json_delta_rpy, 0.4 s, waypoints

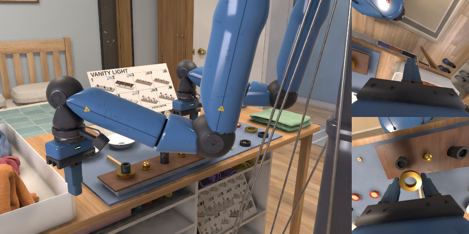R 436 -104 900, 0 -1 -100, 21 98 -1, 55. L 370 420 930, 0 0 -100, 0 100 0, 0. Base. Camera -226 811 1319, 58 -75 -31, -79 -61 0

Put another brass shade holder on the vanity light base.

{"right": {"position": {"x": 25.3, "y": 130.0, "z": -0.1}, "rotation": {"roll": 0.5, "pitch": -0.1, "yaw": 0.0}, "grip": 0.48}, "left": {"position": {"x": 0.0, "y": 0.1, "z": -0.1}}, "base": {"forward": 0.1, "left": 0.1, "turn_left": 0.0}}
